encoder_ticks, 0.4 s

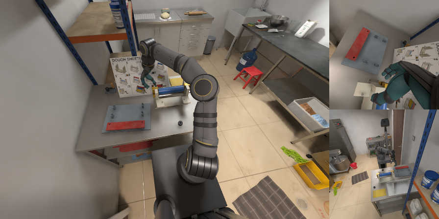R joints 22 47 69 67 -39 84 -20, 508 131 247, -28 -40 -88, 47 74 -48, 50, tips 12 8 104, 18 71 105, 4 71 105. Torso joints 582. Base. Head -11 55. Camera 11 145 703, 56 -11 -82, -19 -98 0
2301,2586,2828,2807,1599,3003,1818,50,12,8,104,18,71,105,4,71,105,582,0,0,2048,1924,2674

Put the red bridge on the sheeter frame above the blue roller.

2167,2520,2765,2914,1526,2961,2173,51,13,8,105,18,71,105,4,71,105,583,0,0,2048,1924,2674
